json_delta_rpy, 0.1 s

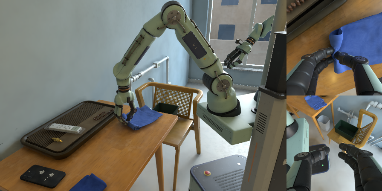R 361 -94 973, 12 61 -78, 97 -23 -3, 26, tips 0 -25 176, 15 23 178, -15 24 178. L 209 676 793, 0 0 -100, 31 -95 0, 0, tips 0 11 175, 15 -10 177, -15 -10 177. Camera -782 872 1384, 87 -26 -41, -30 -95 -4

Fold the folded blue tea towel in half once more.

{"left": {"position": {"x": -13.0, "y": -3.5, "z": 0.0}, "rotation": {"roll": -0.1, "pitch": -0.1, "yaw": 3.8}}}
